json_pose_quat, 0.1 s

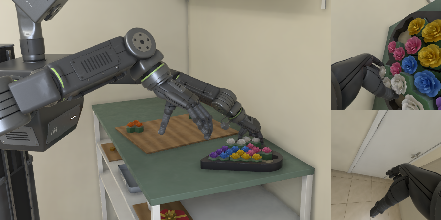R 524 -218 308, 0 0 -100, 100 0 0, 81, tips 13 -10 103, 18 89 104, 3 89 105, -11 90 102, -24 88 86. L 633 425 48, -4 40 -92, -100 -5 2, 44, tips 13 -2 105, 13 -80 106, 5 -38 53, -9 -36 47, -18 -35 43. Base. Camera 699 -1039 603, -24 93 -28, 97 24 -4
{"right": {"position": [0.524, -0.218, 0.308], "rotation": [0.001, -0.707, -0.707, 0.001], "gripper": 0.081, "thumb": [0.013, -0.010, 0.103], "index": [0.018, 0.089, 0.104], "middle": [0.003, 0.089, 0.105], "ring": [-0.011, 0.090, 0.102], "little": [-0.024, 0.088, 0.086]}, "left": {"position": [0.633, 0.425, 0.048], "rotation": [0.133, -0.710, 0.674, 0.154], "gripper": 0.044, "thumb": [0.013, -0.002, 0.105], "index": [0.013, -0.080, 0.106], "middle": [0.005, -0.038, 0.053], "ring": [-0.009, -0.036, 0.047], "little": [-0.018, -0.035, 0.043]}, "base": [0.000, 0.000, 0.000]}

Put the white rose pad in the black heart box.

{"right": {"position": [0.525, -0.218, 0.308], "rotation": [0.000, -0.707, -0.707, 0.000]}, "left": {"gripper": 0.029, "thumb": [0.014, -0.024, 0.104], "index": [0.013, -0.062, 0.107]}}
